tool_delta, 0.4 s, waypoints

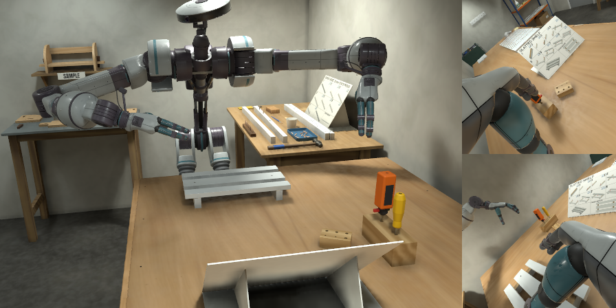R -223 418 1577, 72 42 55, 61 0 -79, 119, tips 21 -14 152, 30 129 154, 6 130 155. L 430 389 1436, -1 100 -1, 22 1 98, 119, tips 21 14 152, 30 -129 154, 6 -130 155. Base. Camera 1496, -1 31 95, 100 3 0

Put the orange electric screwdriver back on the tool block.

done
